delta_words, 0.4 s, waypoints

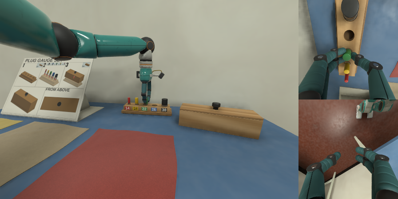R 372 59 -178, 0 100 1, -70 -1 72, 36, tips 0 -27 146, 12 26 147, -12 26 147. L -18 138 547, -2 100 6, -15 6 -99, 9, tips 0 13 145, 12 -14 147, -12 -12 146. Base. Head 46 14. Camera 1064, 0 25 97, 100 0 0

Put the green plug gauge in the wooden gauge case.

R right 0 open 1t500500500i500500500m500500500 L right 0 open 5t500503500i500497500m500497500
